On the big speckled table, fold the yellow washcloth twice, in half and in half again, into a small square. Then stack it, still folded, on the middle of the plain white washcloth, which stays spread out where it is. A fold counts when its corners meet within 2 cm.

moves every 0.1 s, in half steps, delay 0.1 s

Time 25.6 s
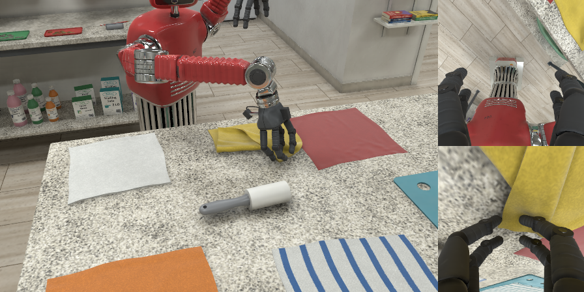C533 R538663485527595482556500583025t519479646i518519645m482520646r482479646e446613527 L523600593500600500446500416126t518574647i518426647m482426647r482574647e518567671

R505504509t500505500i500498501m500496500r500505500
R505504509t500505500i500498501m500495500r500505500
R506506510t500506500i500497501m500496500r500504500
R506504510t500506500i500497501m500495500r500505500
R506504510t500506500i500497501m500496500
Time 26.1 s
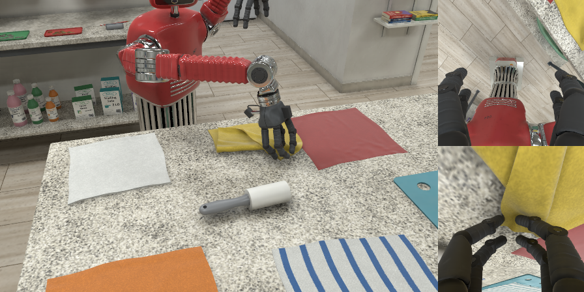C533 R539663486527595481556501583015t518482647i518514646m482514647r482486647e447613527 L523600593500600500446500416126t518574647i518426647m482426647r482574647e518567671

R506506510t500507499i500497501m500495500r500505500
R506506510t500507499i500497501m500494500r500506500
R505504509t501507499i500497501m500494500
R504504507t501506500i500497501m500494500r500506500
Rt501506500i500497501m500494500r500506500
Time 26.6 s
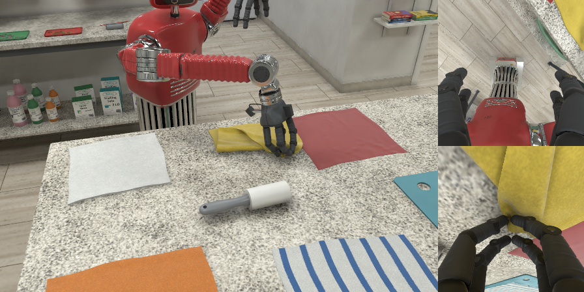C533 R540663488527595481556500583002t518489648i518507646m482507647r482493647e448612528 L523600593500600500446500416126t518574647i518426647m482426647r482574647e518568671

Rt500507499i500496500m500493499r500507499
Rt500509499i500495500
R501506502t500504498i500500499m500500498r500500498
R501498502t500500497i500504499m500504498r500496498
R501488502t501506496i500499498m500499498r500502498
R498480497t501503497i500501499m500501499r500499499
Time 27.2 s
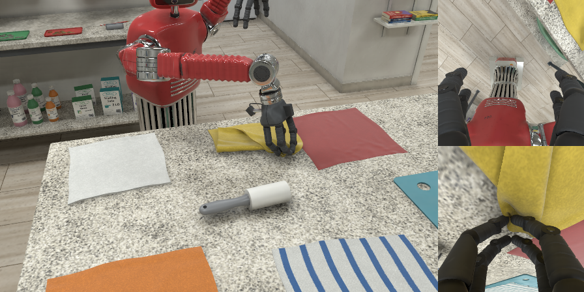C533 R541662488527595482556500583002t518491646i518509646m482508647r482492647e448612528 L523600593500600500446500416126t518574647i518426647m482426647r482574647e519568671

R492474491t501501499i500502500m500502500r500498500
R489478486t500494500i500506500m500506500r500494500
R489486486t500497501i500502500m500503500r500497500
R490492487t499494501i500504500m500505500r500495500
R492494491t500493501i500506500m500506500r500494500
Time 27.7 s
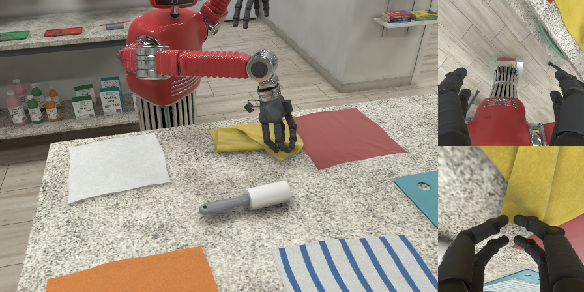C533 R539658486527595482556500583006t519489646i518512646m482511647r482489647e448611528 L523600593500600500446500416126t518574647i518426647m482426647r482574647e518567671

Rt500490500i500509500m500509500r500491500
Rt500489500i500511500m500511500r500489500
Rt500489500i500512500m500512500r500488500
Rt500490500i500511500m500511500r500489500
Rt500494500
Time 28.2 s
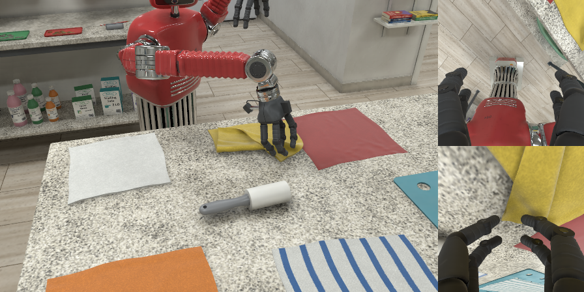C533 R538658485527595482556500583037t519473647i518526646m482526647r482474647e447611528 L523600593500600500446500416126t518574647i518426647m482426647r482574647e518567671

hold
R499500503500502500500t500501500i500500501m500501500r500499500
R505516504502514503500t500501500i500499500m500499500r500501500
R510530505504524507500m500499500r500501500
R511526503503520505500
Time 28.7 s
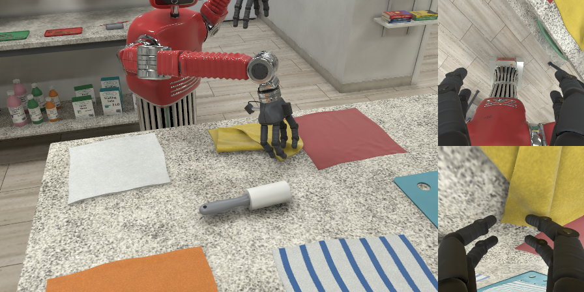C533 R539662485523595481563500578042t519471646i518529646m482529647r482471647e450611529 L523600593500600500446500416126t518574647i518426647m482426647r482574647e518567671

R505512501
R499504498i500501501
Rt500501500i500500501m500498500r500502500
R501504502t500502499i500499500m500497499r500503499
R502506503t500508498i500490498m500489497r500511497
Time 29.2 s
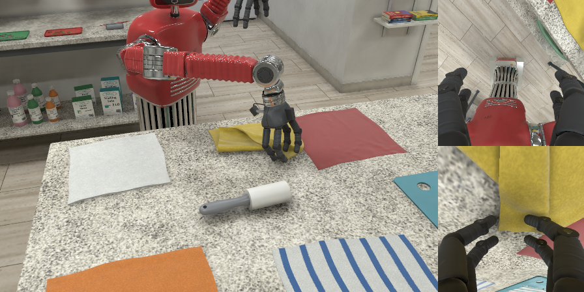C533 R540663485522596481566500575040t519472646i518527646m482528647r482472647e452612530 L523600593500600500446500416126t518574647i518426647m482426647r482574647e518567671

R502504503t500502500i500499501m500497500r500502500
R503504505t500503501i500498502m500497501r500503501
R502504503t500502501i500499502m500499501r500501501
R503506505i500499502m500496501r500503501
R503506505t500505500i500498501m500496500r500504500
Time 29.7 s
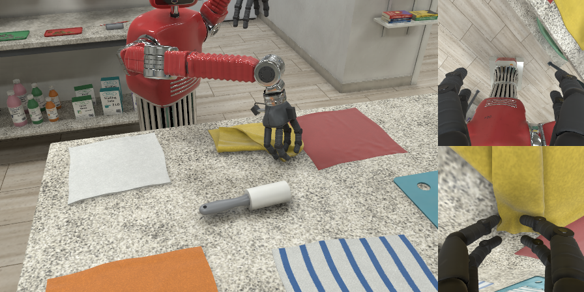C533 R541663486522596481566500575028t519476646i518520645m482522646r482477646e453612530 L523600593500600500446500416126t518574647i518426647m482426647r482574647e518567671

R503506505i500498501m500495500r500504500
R503506505t500505500i500498501m500495500r500505500
R504506507t500505500i500498501m500495500r500505500
R504506507t500505500i500498501m500496500r500504500
R504506507t500505500i500498502m500495500r500505500
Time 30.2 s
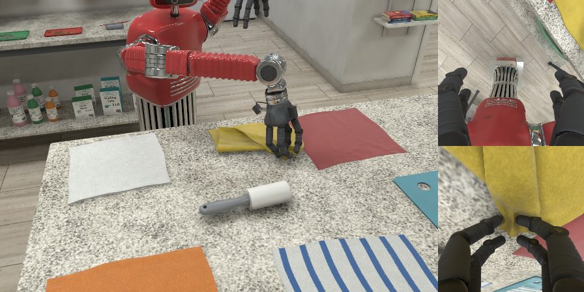C533 R542663488522596480566500575018t518480647i518514645m482516647r482484646e454611531 L523600593500600500446500416126t518574647i518426647m482426647r482574647e518567671

R504506507t500506500i500498502m500496500r500505500
R504506507t500506499i500498501m500495500r500505500
R504506507t500506499i500497501m500495500r500505500
R504506507t500506499i500497501m500495500r500505500
Rm500495500r500505500
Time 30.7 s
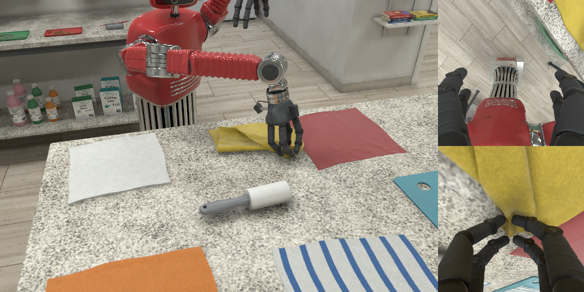C533 R543663489521596480566501575007t518485647i518508645m482509647r482490647e454611531 L523600593500600500446500416126t518574647i518426647m482426647r482574647e518568671

Rt500506500i500497501m500495500r500505500
Rt500507499i500497501m500494500r500505500
Rt500502499i500496501m500494500r500506500
Ri500497500m500494499r500507499
R500502500t501516493i500485492m500482490r500518490
R499494498t501527487i500472482m500468478r500531479
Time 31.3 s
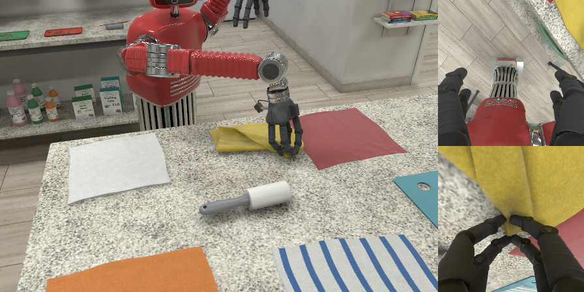C533 R543663489522596480566500575005t518484648i518505647m482506649r482493649e455611531 L523600593500600500446500416126t518574647i518426647m482426647r482574647e518567671

R501482502499498498500t500534482i500464473m500460469r500539470
R502472508497494499500e498496501
R504462514493486500500t500525487i500470481m500468478r500532479e496492500
R504458518490480499500t500518491i500479488m500476486r500523486e493486500
R509454530486472499500t500516493i500482491m500480489r500520489
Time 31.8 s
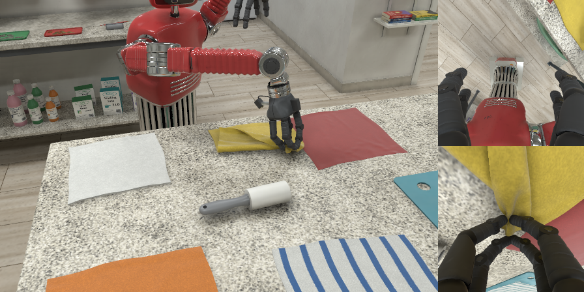C533 R544657491523595479561503579001t518488647i518505646m482504647r482495647e454609532 L523600593500600500446500416126t518574647i518426647m482426647r482574647e518567671

R513450541484468500500
R512454551484466500500
R512460554484464500500i500481490
R509470558484462500500
R507478554484464500500
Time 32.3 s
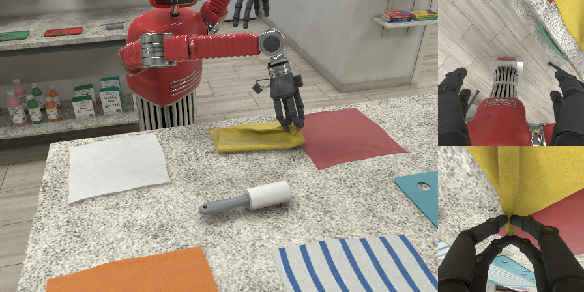C533 R548647502530592474535515592002t519488647i518506647m482505647r482494647e450602533 L523600593500600500446500416126t518574647i518426647m482426647r482574647e518567671

R505486551484466500500e481494495
R502492546484470500500e482498494
R503496540487474498500
R502498534490478499500
R498498520496486500500
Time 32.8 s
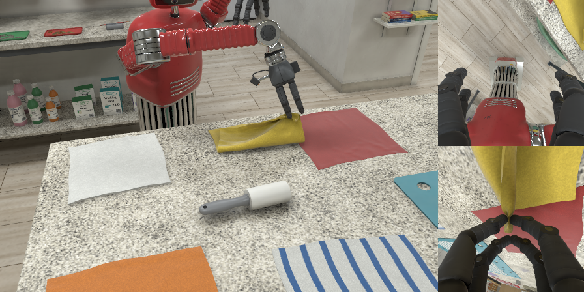C533 R550644514537588470509528595002t519488647i518506647m482505647r482494647e446600532 L523600593500600500446500416126t518574647i518426647m482426647r482574647e518567671

R497498507498494501500
hold
hold
hold
R501504513496498500500
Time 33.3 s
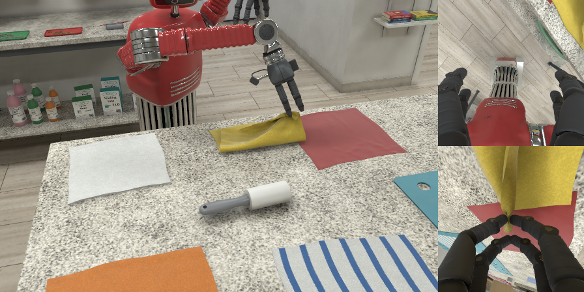C533 R550645515538588471505530595001t519488647i518506647m482505647r482494647e446600532 L523600593500600500446500416126t518574647i518426647m482426647r482574647e518567671

R501510525490494499500
R501516532486490499500
R498518532484490500500
R499522533483490499500
R501524532483488499500e503506498
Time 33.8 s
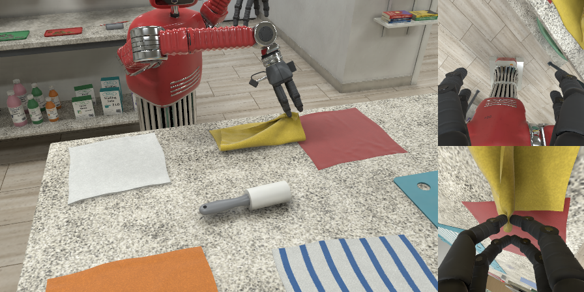C533 R550649521540584464499540592001t519488647i518506646m482505647r482494647e445599532 L523600593500600500446500416126t518574647i518426647m482426647r482574647e518567671

R499524529484488500500
R498524524484490500500
R500520523486490499500
R500516519488492500500
R497508511493496500500
